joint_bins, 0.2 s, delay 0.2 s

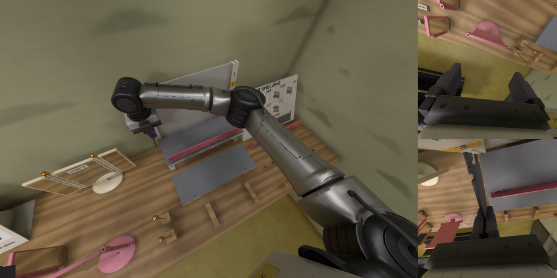R joints 84 15 -77 79 82 -100 70, 585 -34 333, -1 0 -100, -14 -99 0, 3. L joints -12 121 21 131 118 -76 46, 351 341 439, 0 0 -100, 0 -100 0, 94. Torso joints 410. Head -35 58. Camera 216 -39 765, 43 -30 -85, -57 -82 0

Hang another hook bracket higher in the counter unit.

128 128 128 128 128 128 128 1 128 128 128 128 128 128 128 255 128 128 128
